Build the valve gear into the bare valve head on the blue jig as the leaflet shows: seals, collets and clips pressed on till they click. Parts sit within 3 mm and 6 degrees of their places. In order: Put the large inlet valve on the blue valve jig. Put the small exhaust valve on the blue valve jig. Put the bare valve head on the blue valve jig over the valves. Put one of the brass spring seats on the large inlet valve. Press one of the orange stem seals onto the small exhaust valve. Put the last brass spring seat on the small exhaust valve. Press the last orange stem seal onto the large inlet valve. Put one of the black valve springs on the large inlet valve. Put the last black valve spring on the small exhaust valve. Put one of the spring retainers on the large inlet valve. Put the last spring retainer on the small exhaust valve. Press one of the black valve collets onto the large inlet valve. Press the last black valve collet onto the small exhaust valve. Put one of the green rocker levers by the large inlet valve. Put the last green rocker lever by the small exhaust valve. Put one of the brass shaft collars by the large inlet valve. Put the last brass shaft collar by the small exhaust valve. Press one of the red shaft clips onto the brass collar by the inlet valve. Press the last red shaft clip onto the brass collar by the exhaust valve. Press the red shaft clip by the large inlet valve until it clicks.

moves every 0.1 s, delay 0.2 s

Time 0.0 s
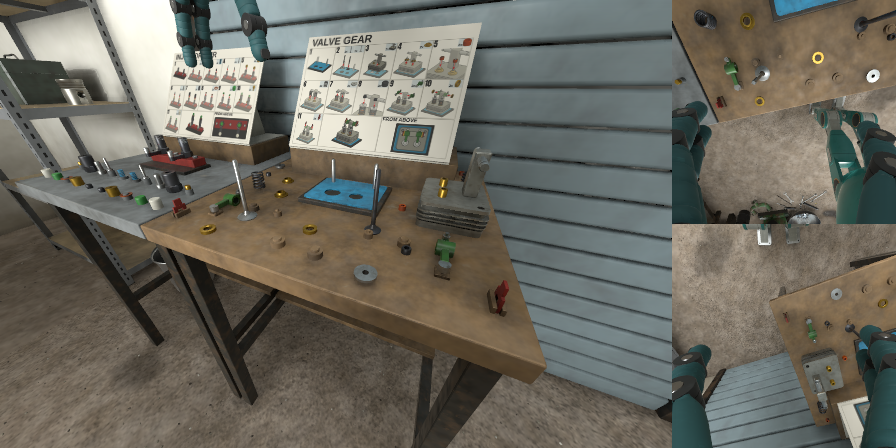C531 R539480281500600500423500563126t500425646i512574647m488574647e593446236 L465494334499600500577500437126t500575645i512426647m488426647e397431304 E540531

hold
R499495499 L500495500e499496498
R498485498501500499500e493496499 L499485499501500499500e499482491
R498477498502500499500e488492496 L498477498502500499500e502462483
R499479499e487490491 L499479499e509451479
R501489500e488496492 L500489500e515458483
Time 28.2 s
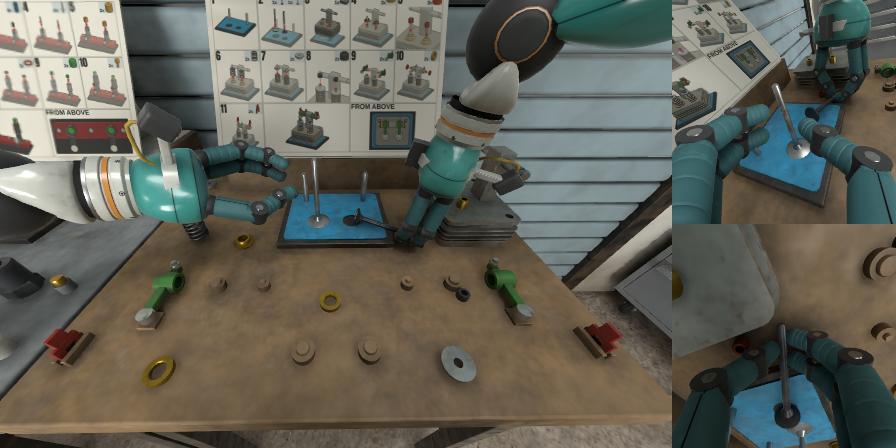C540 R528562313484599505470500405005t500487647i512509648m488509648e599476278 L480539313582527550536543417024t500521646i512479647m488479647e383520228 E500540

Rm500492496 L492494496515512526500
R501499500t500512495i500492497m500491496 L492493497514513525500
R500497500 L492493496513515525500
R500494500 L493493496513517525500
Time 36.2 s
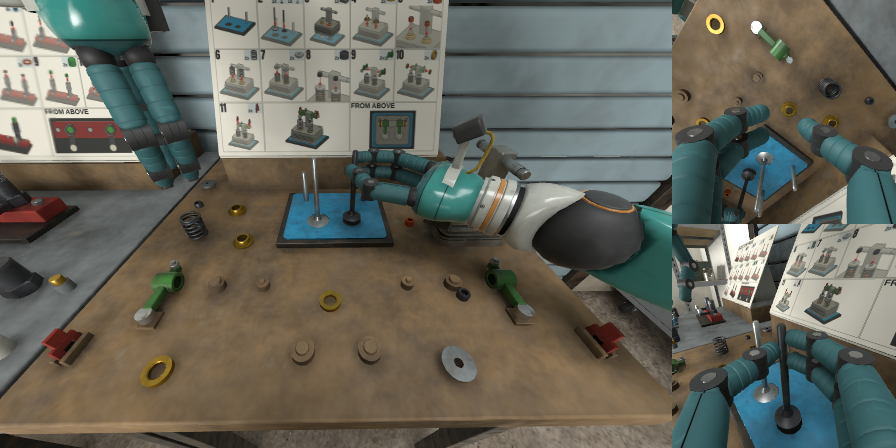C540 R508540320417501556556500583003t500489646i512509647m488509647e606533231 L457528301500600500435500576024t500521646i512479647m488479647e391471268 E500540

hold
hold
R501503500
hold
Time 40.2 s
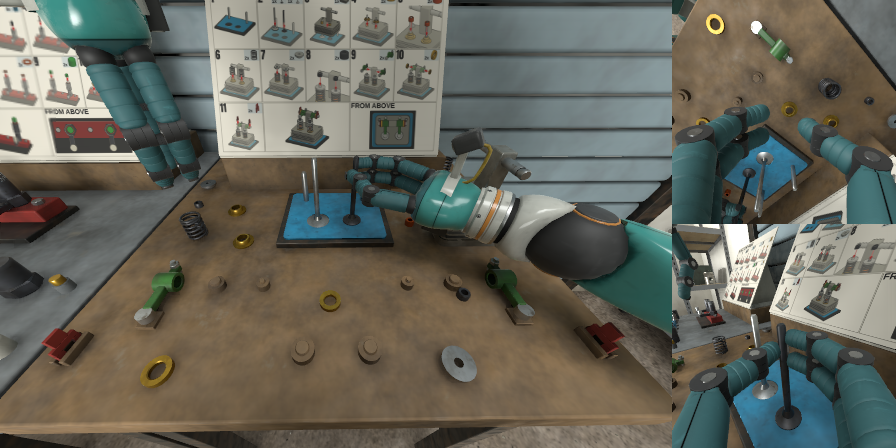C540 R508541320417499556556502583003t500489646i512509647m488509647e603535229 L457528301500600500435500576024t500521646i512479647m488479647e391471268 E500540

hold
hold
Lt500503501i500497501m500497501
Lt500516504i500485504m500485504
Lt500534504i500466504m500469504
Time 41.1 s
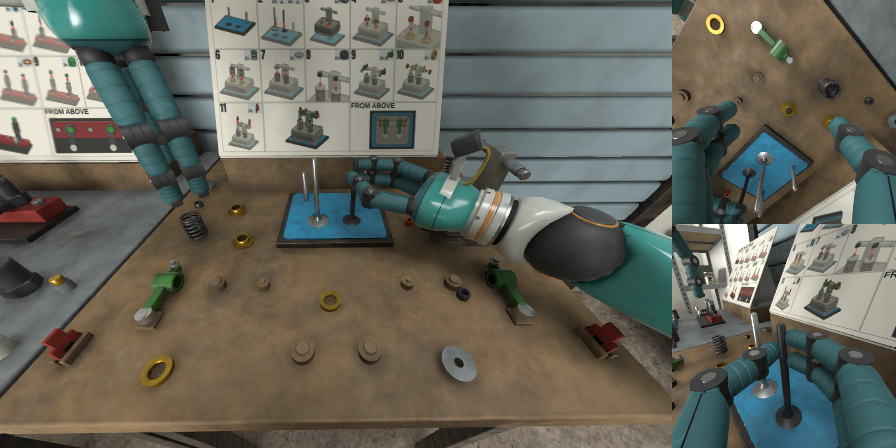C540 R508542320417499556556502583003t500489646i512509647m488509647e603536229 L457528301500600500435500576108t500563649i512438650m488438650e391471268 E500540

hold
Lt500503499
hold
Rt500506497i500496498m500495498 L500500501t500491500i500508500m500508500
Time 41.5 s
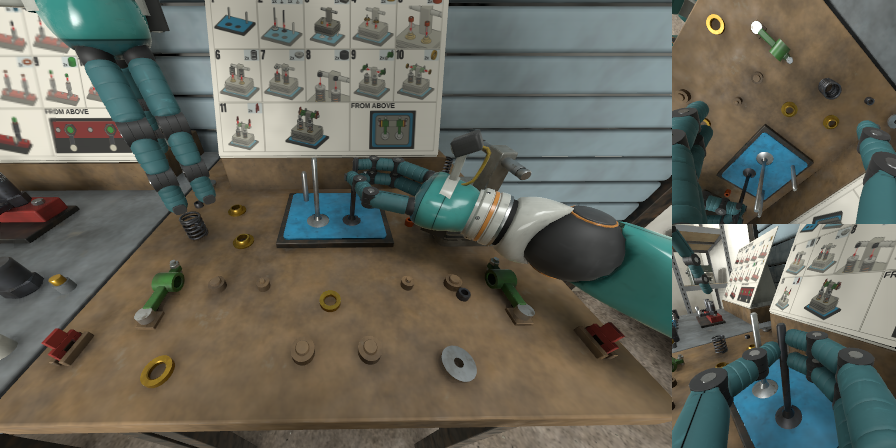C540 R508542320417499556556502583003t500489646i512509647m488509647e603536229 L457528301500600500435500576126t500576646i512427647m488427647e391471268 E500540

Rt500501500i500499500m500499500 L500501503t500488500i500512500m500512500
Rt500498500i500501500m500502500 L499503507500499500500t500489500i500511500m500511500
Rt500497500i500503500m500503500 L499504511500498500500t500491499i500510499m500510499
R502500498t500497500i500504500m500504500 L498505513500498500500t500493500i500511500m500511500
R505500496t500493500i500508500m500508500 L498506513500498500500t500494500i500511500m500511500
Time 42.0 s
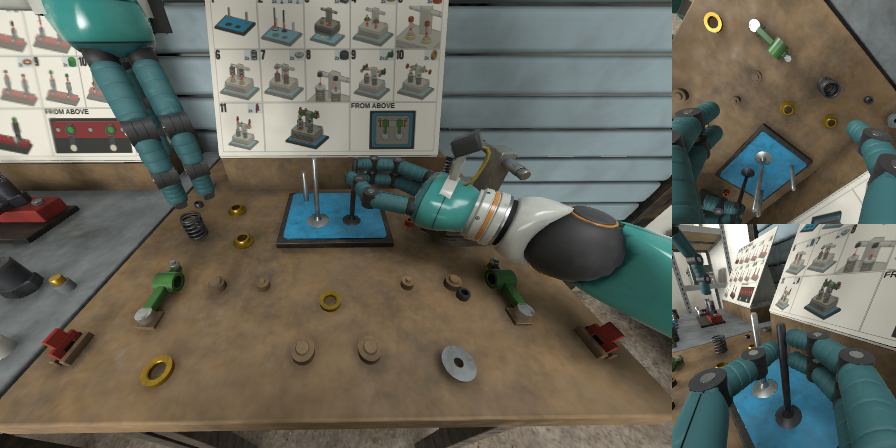C540 R508542320417499556556501583006t500487646i512510647m488511647e603536229 L457528303500600500434500575107t500563646i512439647m488439647e392472269 E500540

R510500493501500497500t500493500i500509500m500509500 L498506513500498500500t500494500i500512500m500512500
R515499490504500492500 L499507513500497500500t500493500i500511497m500511497
R514499491504500491500 L499506511t500492500i500511492m500511492
R507500495e507496495 Lt500492500i500513486m500513486
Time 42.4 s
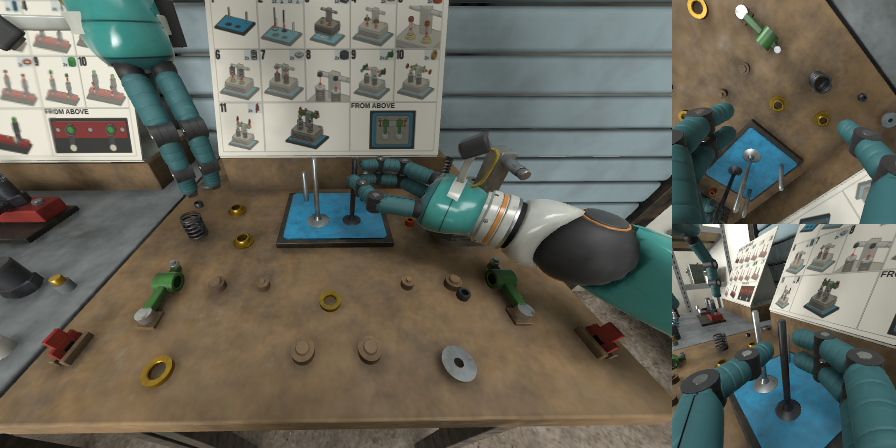C540 R511542318417501556556498583021t500480646i512518647m488518647e608533227 L456531309500600500432500573086t500555646i512452647m488452647e393473270 E500540

R501500499501500499500e493508492 Lt500491497i500512487m500512487
Re488513490 Lt500491493i500511491m500511491
Re486514489 Lt500491490i500503496m500503496
Re483515488 Lt500488487i500503499m500503499
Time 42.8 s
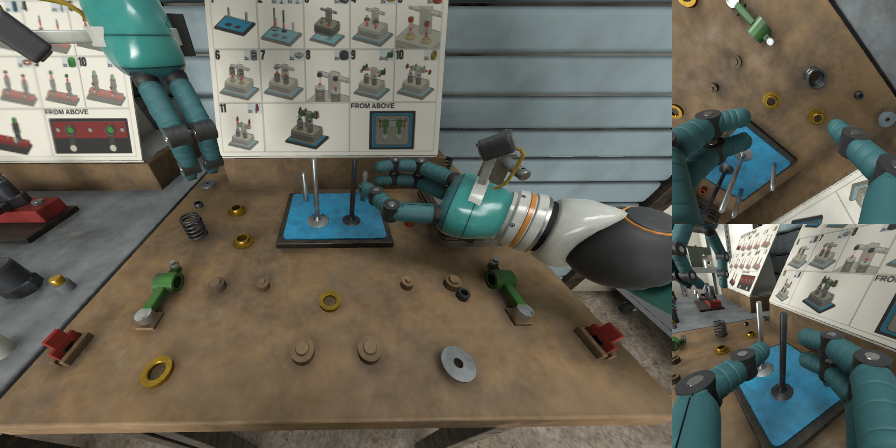C540 R514542316417504556556492583025t500479646i512520647m488521647e608534224 L456532311500600500431500572059t500545644i512469633m488469633e394474270 E500540

Rm500499500e481515487 Lt500489490
R503500498503500492500t500492500i500508500m500508500e493506493 L499502503500499500500t500492494
R509499496509499480500t500488500i500512500m500511500e518488504 L499505508500498500500t500501504i500502500m500502500
R512496496513498471500e529477511 L499507512500497500500t500507504i500501500m500501500
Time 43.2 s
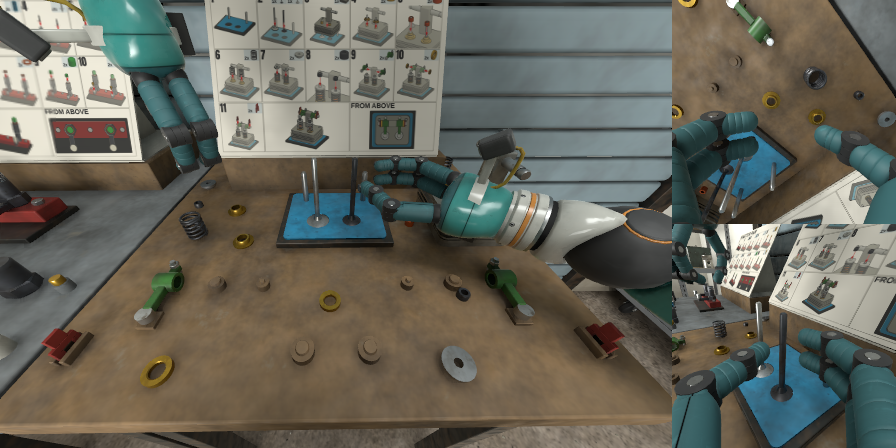C540 R514542316417505556556491583025t500478646i512521647m488521647e602539219 L456532311500600500431500572041t500531631i512473631m488473630e394474270 E500540

R512495498515497467500m500506499e522480513 L500508513500497500500t500501499
R512494500516495464500e515483515 L499509513500497500500t500497496
R512496502516492462500e514481522 L498511512500496500500
R511493504515489462500 L498508512501496500500
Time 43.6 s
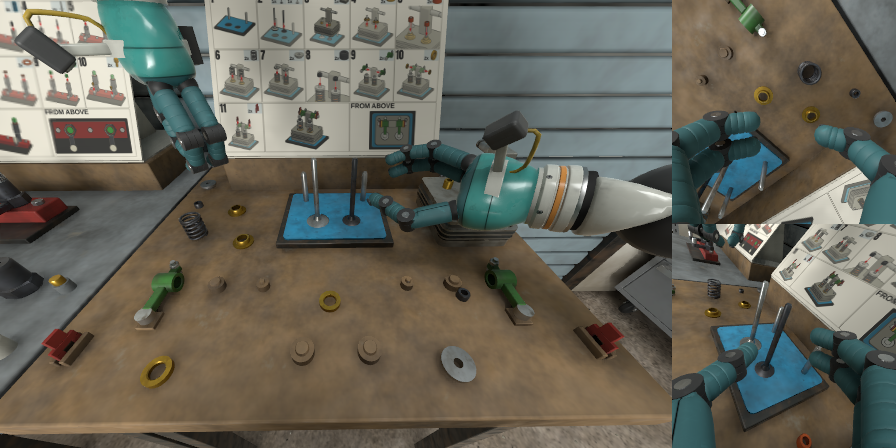C540 R519541314422528556540453579047t500467646i512532647m488531647e612531225 L456535316500600500428500569042t500533632i512474630m488474630e396476272 E500540

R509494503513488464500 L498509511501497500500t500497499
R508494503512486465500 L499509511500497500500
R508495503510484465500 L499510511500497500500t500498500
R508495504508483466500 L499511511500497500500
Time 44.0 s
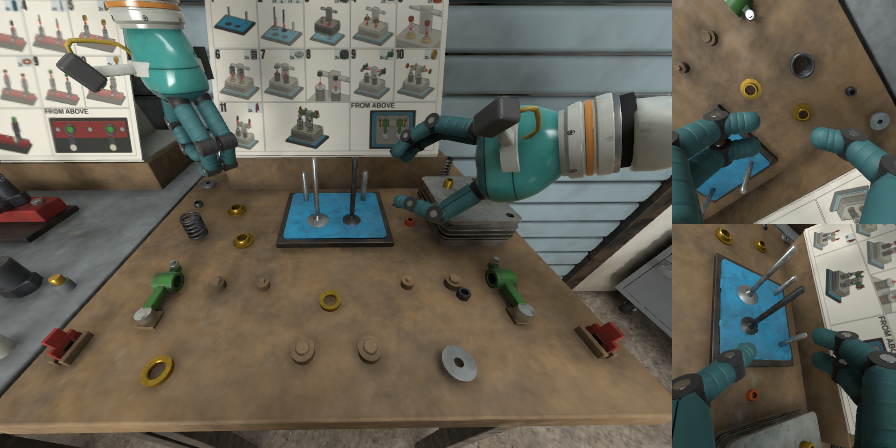C540 R524538316437555554493426567048t500467646i512532647m488532646e617518239 L455539321500600500424500565038t500529629i512474630m488474630e398477273 E500540

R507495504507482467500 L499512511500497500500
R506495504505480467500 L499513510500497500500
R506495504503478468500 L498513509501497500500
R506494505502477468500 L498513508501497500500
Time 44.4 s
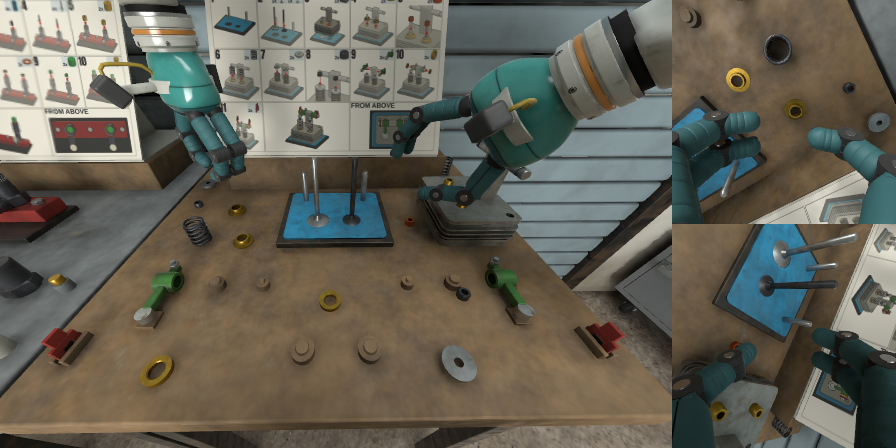C540 R527537317457576549442435548048t500467646i512532647m488532646e616503254 L454544326500600500421500562037t500528630i512474630m488474630e401480275 E500540

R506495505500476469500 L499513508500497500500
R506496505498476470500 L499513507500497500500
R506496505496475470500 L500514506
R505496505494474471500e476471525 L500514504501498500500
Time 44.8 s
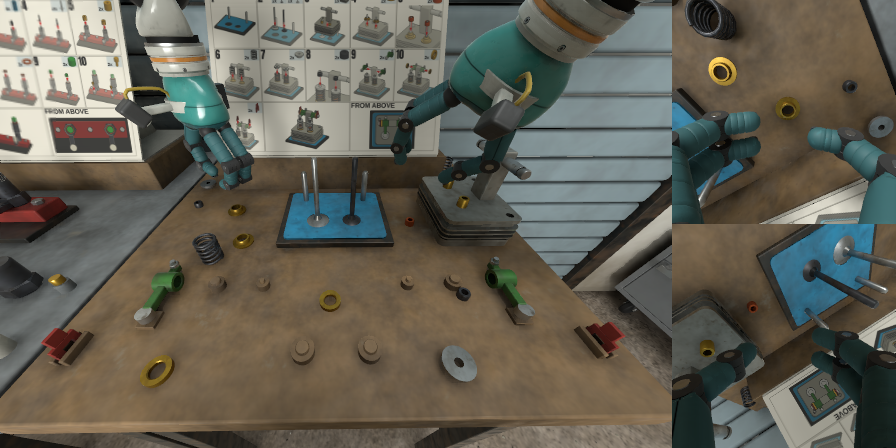C540 R531535319481589540406471519048t500467646i512532647m488532646e609490268 L454550330500600500418500558037t500528630i512474630m488474630e404483275 E500540

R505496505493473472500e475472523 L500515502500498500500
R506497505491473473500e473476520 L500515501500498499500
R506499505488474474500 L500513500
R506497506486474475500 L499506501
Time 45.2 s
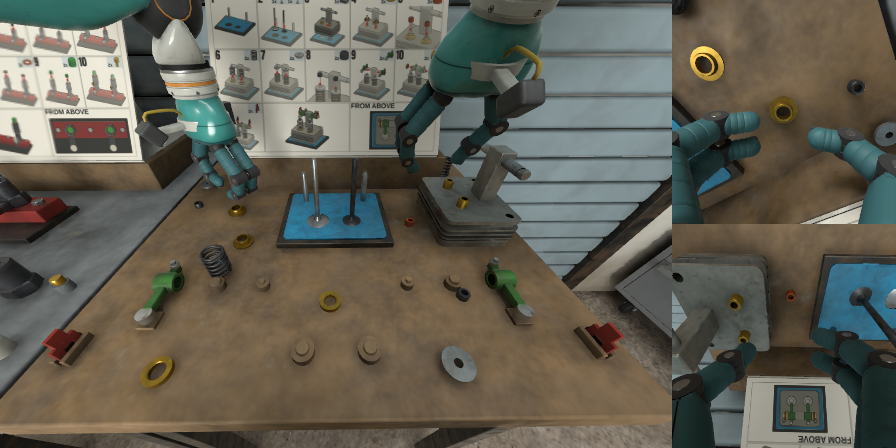C540 R534534321507595531403513481048t500467646i512532647m488532646e598479278 L454556331500600500417500556037t500528630i512474630m488474630e406487275 E500540

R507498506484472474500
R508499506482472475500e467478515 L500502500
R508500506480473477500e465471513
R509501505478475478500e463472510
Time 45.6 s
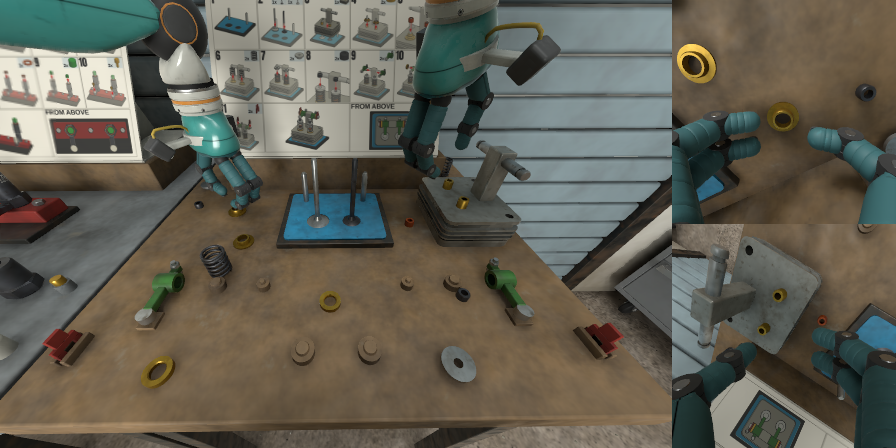C540 R538534323534592519430538440048t500467646i512532647m488532646e584471284 L453559331501600500416500555037t500528630i512474630m488474630e406488275 E500540

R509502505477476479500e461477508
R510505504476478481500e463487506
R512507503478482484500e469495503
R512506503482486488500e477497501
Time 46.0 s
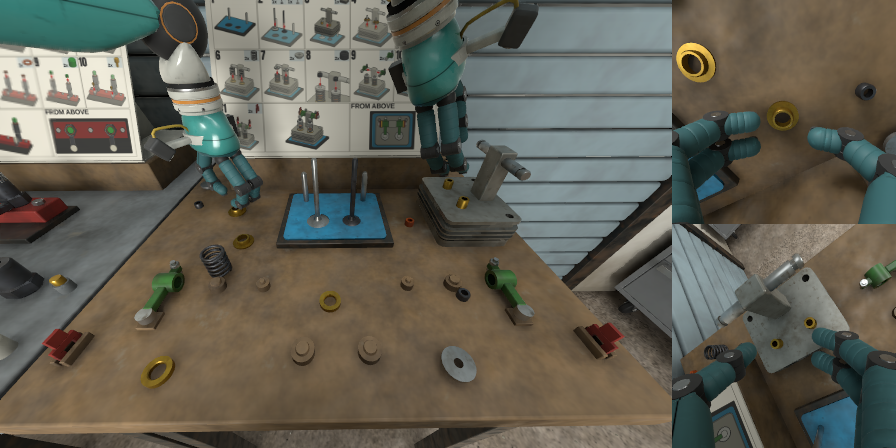C540 R543534326559581507470530409048t500467646i512532647m488532646e568462288 L454559331501600500416500555037t500528630i512474630m488474630e406488275 E500540

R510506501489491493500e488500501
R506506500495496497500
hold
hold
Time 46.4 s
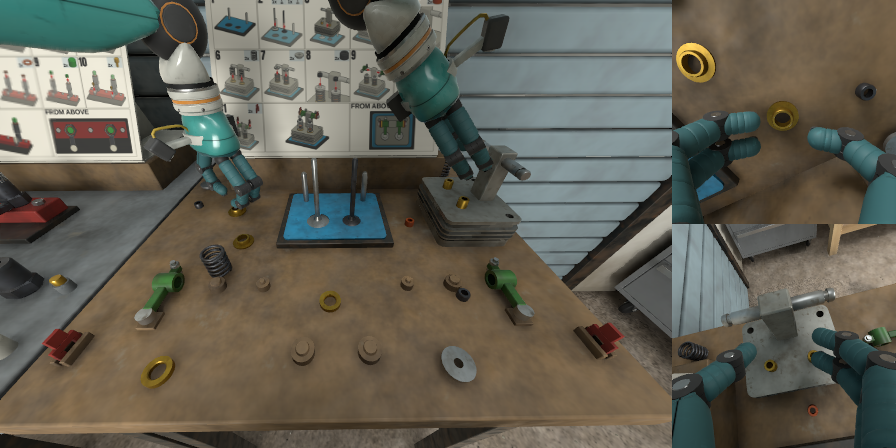C540 R548537326570571501491511401048t500467646i512532647m488532646e562462288 L454559331501600500416500555037t500528630i512474630m488474630e406488275 E500540

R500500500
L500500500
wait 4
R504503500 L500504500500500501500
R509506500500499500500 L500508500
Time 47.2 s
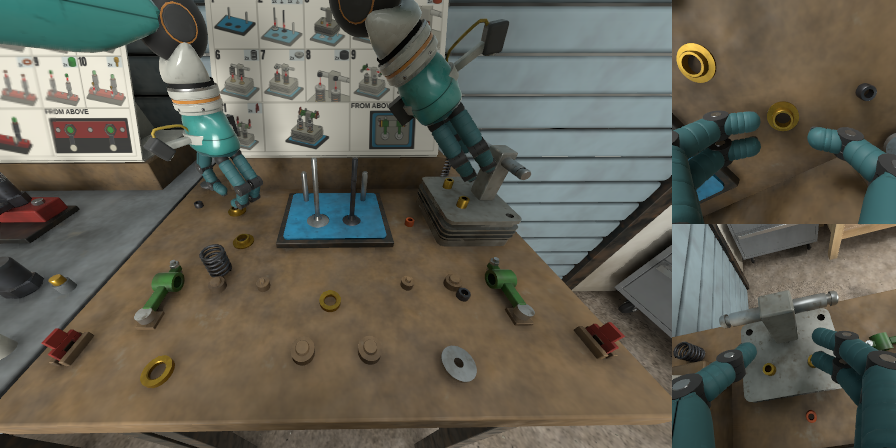C540 R548537326570571501491511401048t500467646i512532647m488532646e562462288 L454559331501600500416500555037t500528630i512474630m488474630e406488275 E500540

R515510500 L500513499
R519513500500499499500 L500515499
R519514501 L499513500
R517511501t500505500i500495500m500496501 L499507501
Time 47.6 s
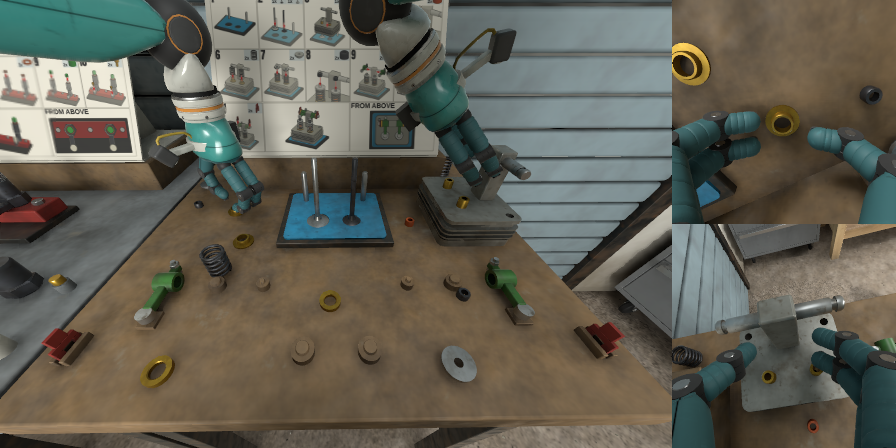C540 R553540326571571502492511401048t500467646i512532647m488532646e566463288 L453563331500600500416500555037t500528630i512474630m488474630e407490275 E500540

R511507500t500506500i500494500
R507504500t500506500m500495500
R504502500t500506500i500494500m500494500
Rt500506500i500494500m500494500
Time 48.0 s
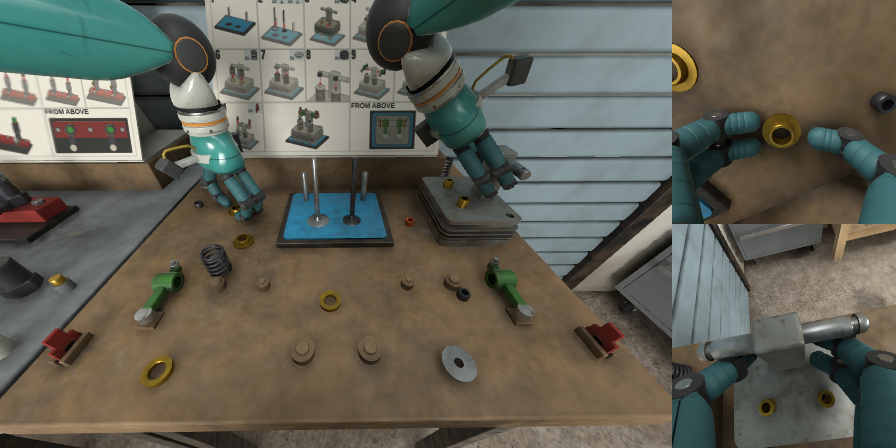C540 R558544327571570503493511401040t500471646i512528647m488529647e570465288 L453566331500600500416500555036t500528630i512474630m488474630e407491275 E500540

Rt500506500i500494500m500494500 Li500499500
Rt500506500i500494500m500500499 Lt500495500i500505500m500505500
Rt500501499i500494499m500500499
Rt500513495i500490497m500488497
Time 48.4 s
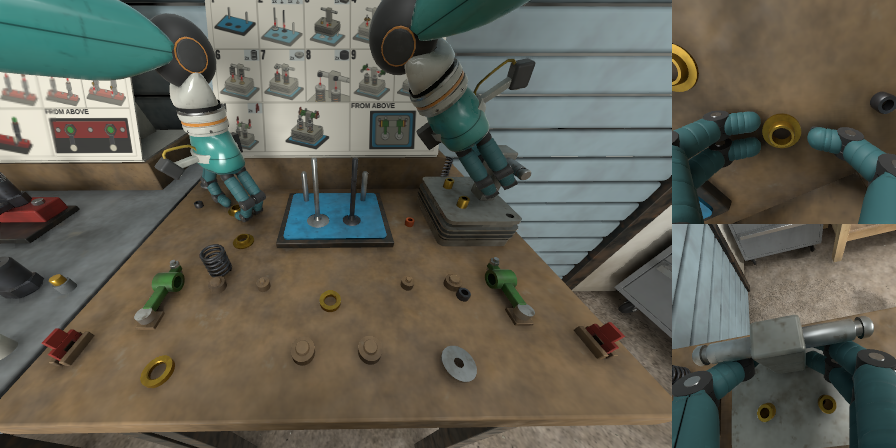C540 R559545327571570503493511401029t500477646i512522647m488525647e570465288 L453566331500600500416500555035t500527630i512474630m488475630e407491275 E500540

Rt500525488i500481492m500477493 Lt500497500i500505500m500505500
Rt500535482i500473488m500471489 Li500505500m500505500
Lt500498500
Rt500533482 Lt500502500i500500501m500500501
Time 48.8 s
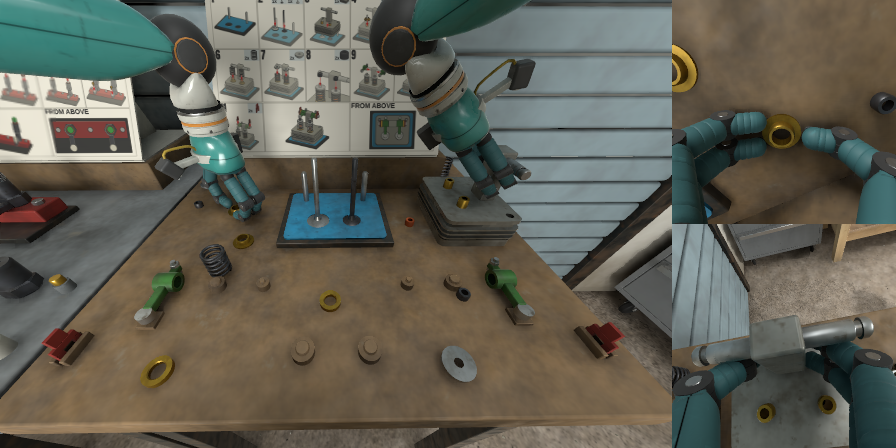C540 R559545327571570502493511401026t500479645i512520646m488524646e570465288 L453566331500600500416500555025t500522630i512480630m488480630e407491275 E500540

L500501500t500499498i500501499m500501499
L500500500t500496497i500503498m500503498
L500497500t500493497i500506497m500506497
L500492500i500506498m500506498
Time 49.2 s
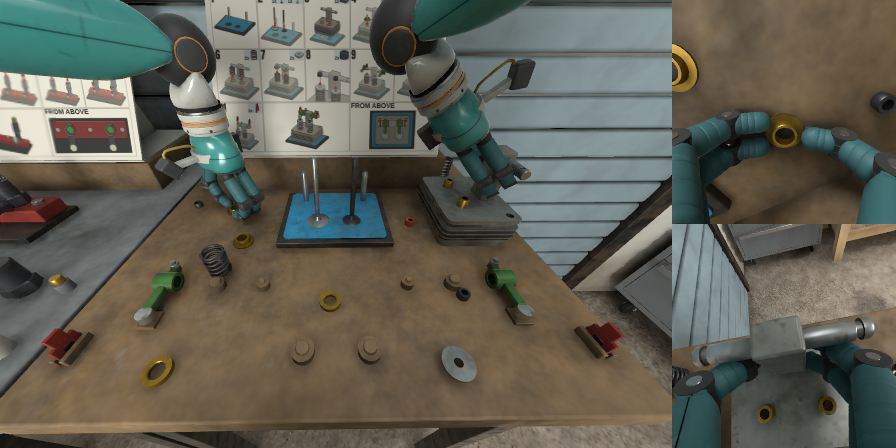C540 R559545327571570502493510401025t500480645i512520646m488524646e570465288 L453566331500600500416500555024t500522629i512481630m488481630e407491275 E500540

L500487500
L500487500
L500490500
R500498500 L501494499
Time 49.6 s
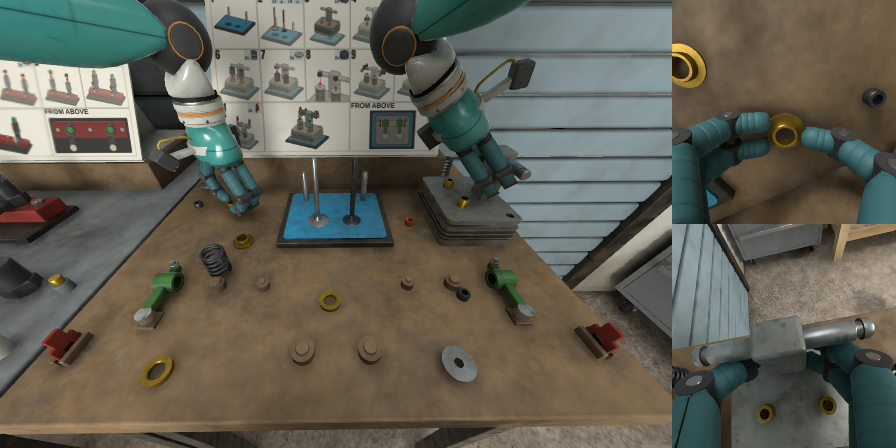C540 R559545327571570502493510401025t500480645i512520646m488524646e570465287 L453561331500600500416500555024t500522629i512482631m488482631e406489275 E500540

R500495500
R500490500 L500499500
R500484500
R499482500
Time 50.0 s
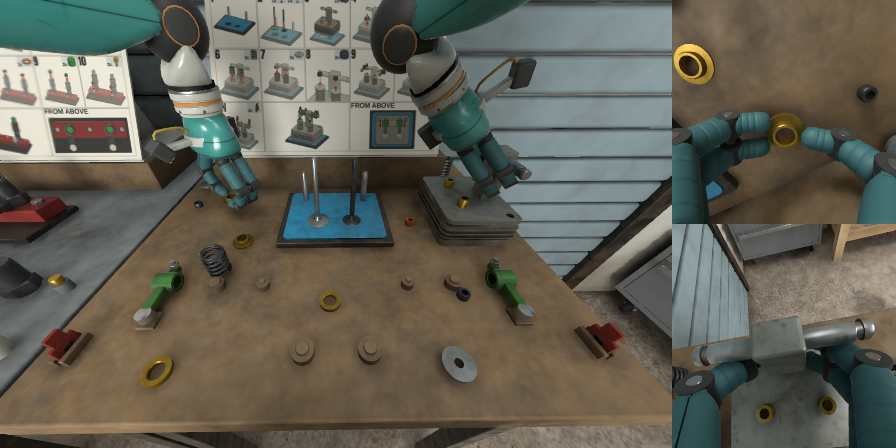C540 R559544326571571502493510401025t500480645i512521646m488524646e570464287 L453560331500600500416500555024t500522629i512482631m488482631e406488275 E500540

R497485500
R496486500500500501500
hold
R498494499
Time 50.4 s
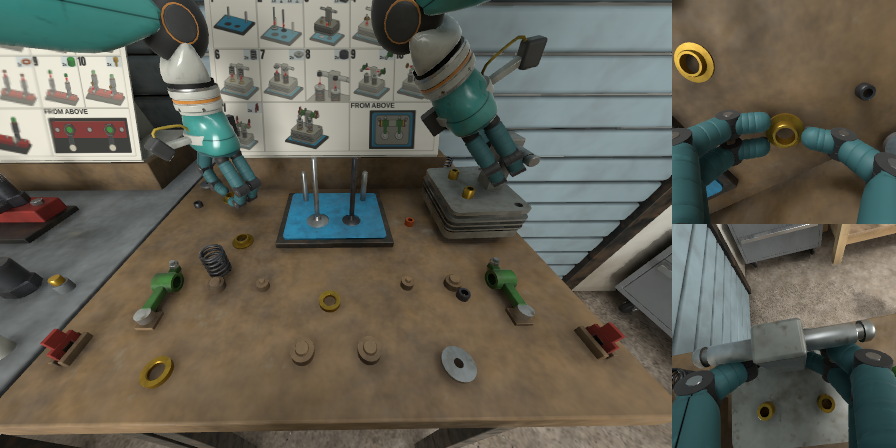C540 R559539327571570502493511401025t500480645i512521646m488524647e571461287 L453559331500600500416500555024t500522629i512482631m488482631e406488275 E500540

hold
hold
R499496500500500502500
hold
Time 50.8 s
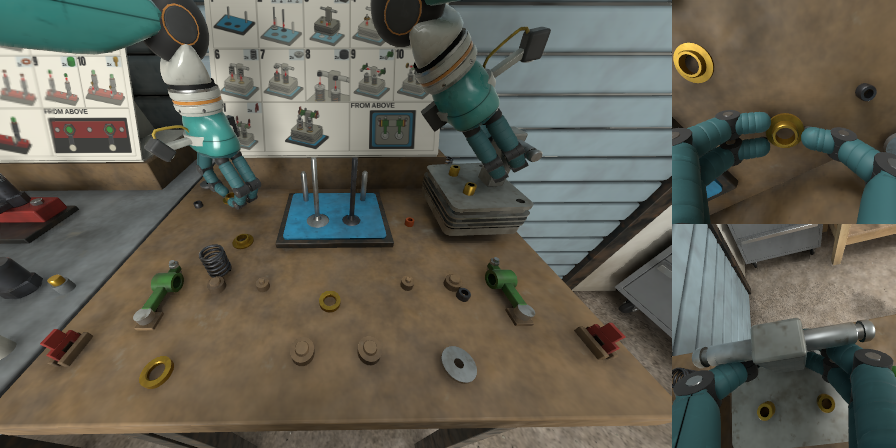C540 R559538327571570502493511401025t500480645i512521646m488524647e571461287 L453559331500600500416500555024t500522629i512482631m488482631e406488275 E500540

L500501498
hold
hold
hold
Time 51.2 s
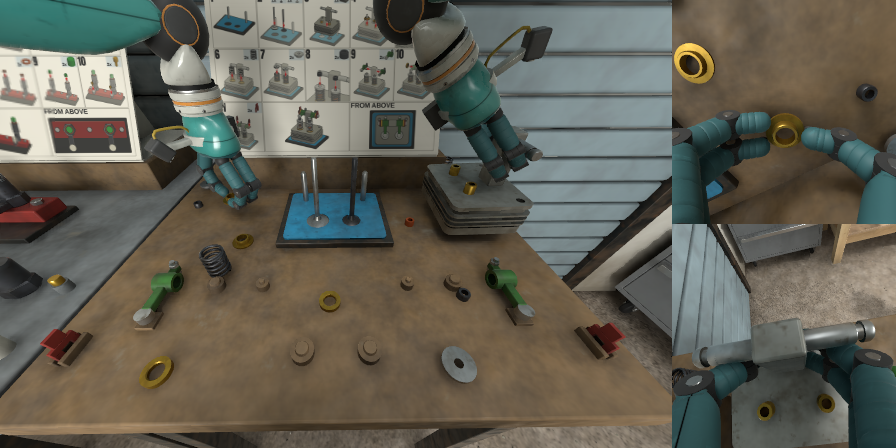C540 R559538327571571502493511401025t500480645i512521646m488524647e572461287 L453560331500600500416500555024t500522629i512482631m488482631e406488275 E500540

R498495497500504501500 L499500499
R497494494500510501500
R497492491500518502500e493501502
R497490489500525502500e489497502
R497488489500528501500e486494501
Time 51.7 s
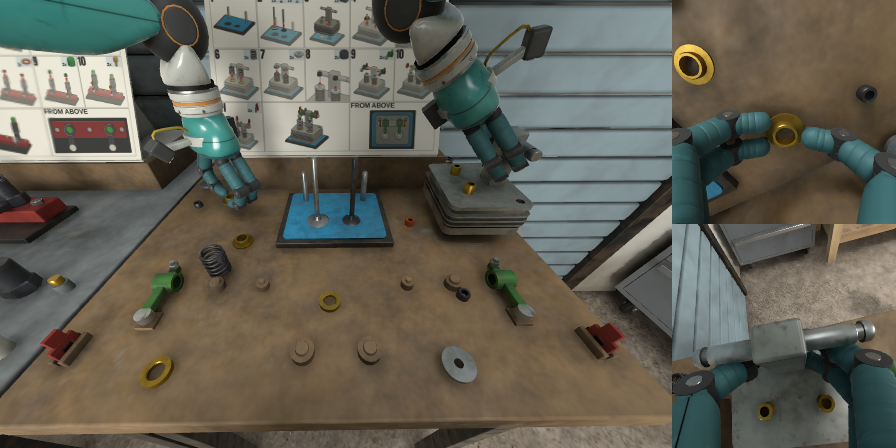C540 R559538325571571495482511402025t500480645i512521646m488524647e570462287 L453560331500600500416500555024t500522629i512482631m488482631e406488275 E500540

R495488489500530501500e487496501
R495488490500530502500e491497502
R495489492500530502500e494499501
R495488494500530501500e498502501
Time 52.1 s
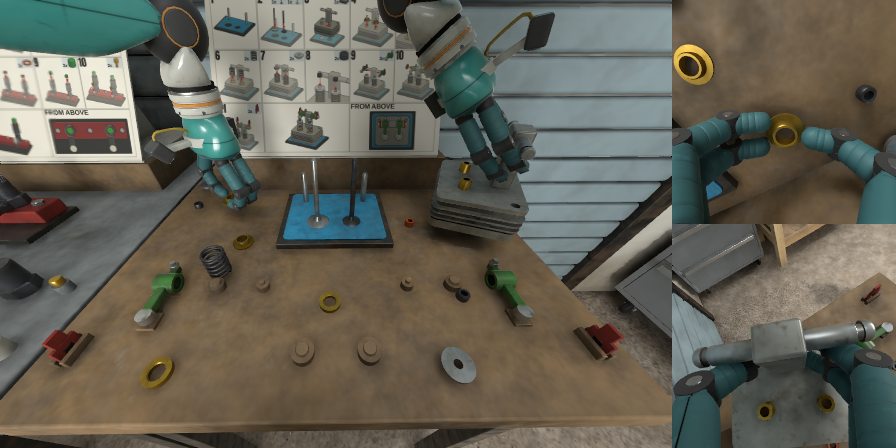C540 R558535320562571466443511419025t500480645i512521646m488524647e565461287 L453560331500600500416500555024t500522629i512482631m488482631e406488275 E500540

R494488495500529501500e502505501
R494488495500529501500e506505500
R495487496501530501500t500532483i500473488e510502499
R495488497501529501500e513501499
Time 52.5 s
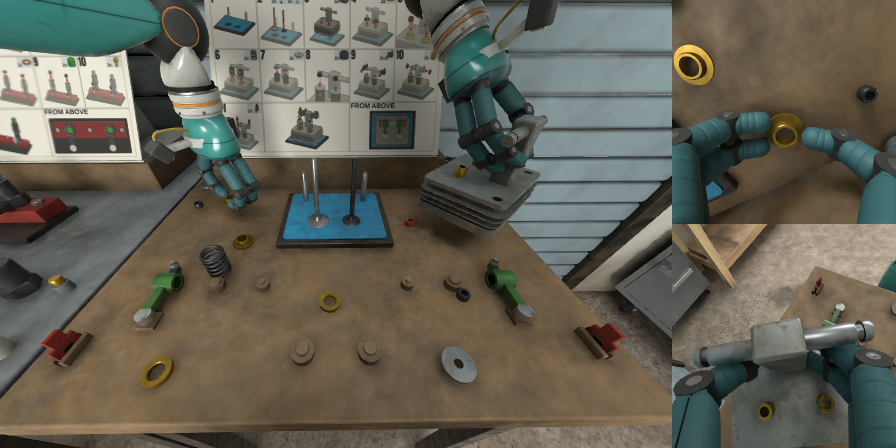C540 R555531316541571442413510451025t500480645i512521646m488524647e565464288 L453560331500600500416500555024t500522629i512482631m488482631e406488275 E500540

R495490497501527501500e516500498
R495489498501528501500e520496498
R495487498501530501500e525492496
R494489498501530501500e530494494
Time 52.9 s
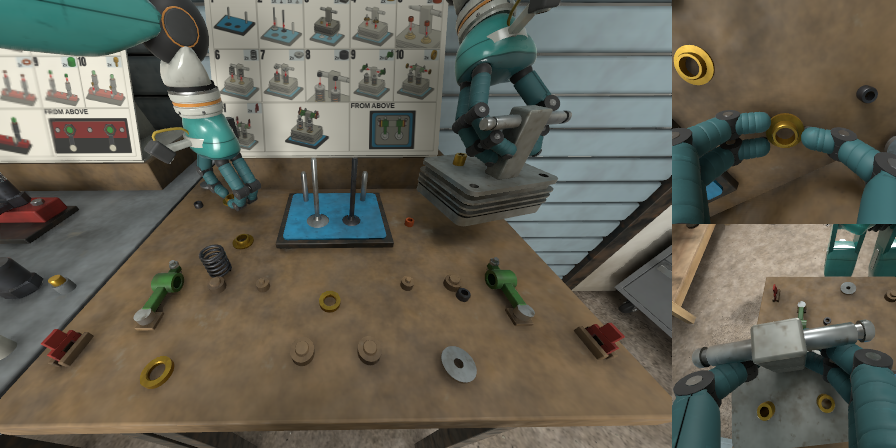C540 R553528314513571431401510492025t500480645i512520646m488524647e571464287 L453560331500600500416500555024t500522629i512482631m488482631e406488275 E500540

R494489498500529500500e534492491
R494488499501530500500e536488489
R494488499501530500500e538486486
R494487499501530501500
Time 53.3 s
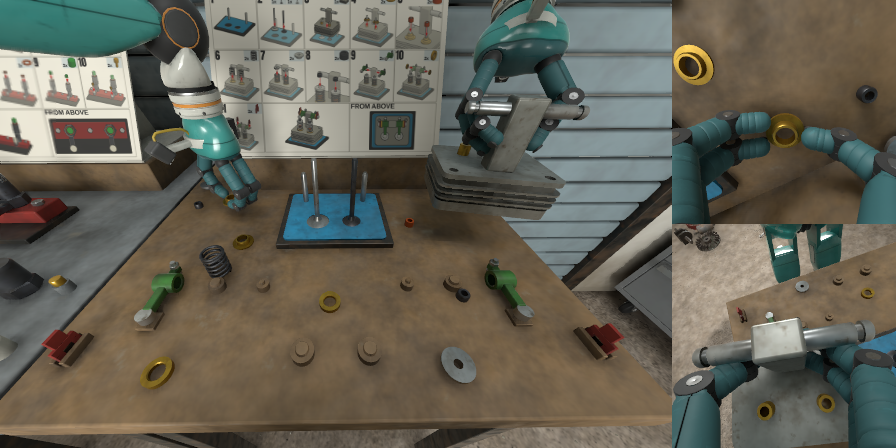C540 R550525313482571432407510536025t500479645i512520646m488523647e585462284 L453560331500600500416500555024t500522629i512482631m488482631e406488275 E500540

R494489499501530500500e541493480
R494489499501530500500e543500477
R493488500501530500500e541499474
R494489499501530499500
